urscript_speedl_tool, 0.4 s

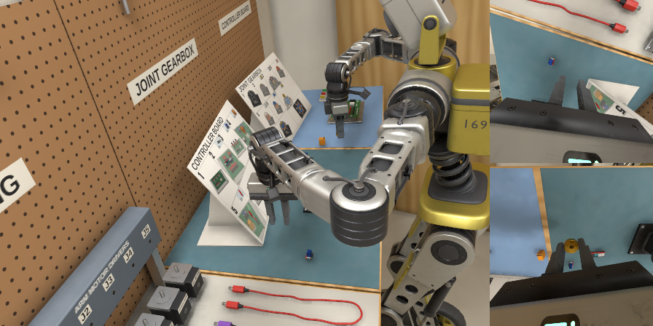R 214 623 1174, 0 100 1, -7 1 -100, 26. L -22 597 734, 0 100 0, -97 0 25, 24. Base. Camera 728, -9 50 86, 98 18 0

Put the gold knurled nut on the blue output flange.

speedl(in_tool([-0.082, 0.205, -0.036, 0.00, 0.00, -0.53]), a=5) # right
rq_move(255) # right
speedl(in_tool([0.000, 0.000, 0.000, 0.00, 0.00, 0.00]), a=5) # left
rq_move(200) # left
set_base([0.000, 0.000, 0.000])
